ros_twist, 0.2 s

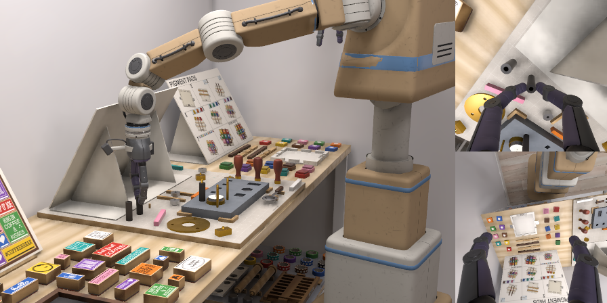R 287 -195 401, 0 0 -100, 0 100 0, 126, tips 0 -74 146, 0 74 147. L 426 544 60, 0 0 -100, 83 -55 0, 13, tips 0 15 146, 0 -14 147. Base. Camera -598 1701 540, 54 -81 -23, -83 -56 1

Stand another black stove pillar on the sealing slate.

right_twist: {linear: {x: 0.000, y: 0.000, z: 0.000}, angular: {x: 0.00, y: 0.00, z: 0.00}}
right_gripper: {position: 0.126}
right_thumb: {thumb_x: 0.000, thumb_y: 0.000, thumb_z: 0.000}
right_index: {index_x: 0.000, index_y: 0.000, index_z: 0.000}
left_twist: {linear: {x: 0.001, y: 0.001, z: 0.002}, angular: {x: 0.00, y: 0.00, z: 0.00}}
left_gripper: {position: 0.000}
left_thumb: {thumb_x: 0.000, thumb_y: -0.031, thumb_z: -0.012}
left_index: {index_x: 0.000, index_y: 0.047, index_z: -0.018}
cmd_vel: {linear: {x: 0.000, y: 0.000}, angular: {z: 0.00}}
